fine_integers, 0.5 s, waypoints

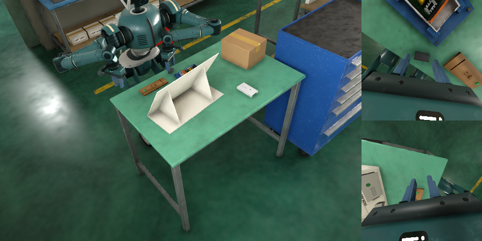R 301 -342 943, 0 0 -100, -91 -42 0, 28. L 246 38 847, 0 0 -100, 46 -89 0, 56. Base. Camera 1579 -762 1943, -59 37 -72, 60 79 -9
30090,-34183,94255,26477,-16856,-33,2789,24633,3759,84719,-30524,-7353,-6,5592,0,0,0

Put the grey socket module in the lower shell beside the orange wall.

30086,-34179,94289,26475,-16860,-35,2789,24494,3679,83594,-30531,-7353,-4,4892,-22,5,-1
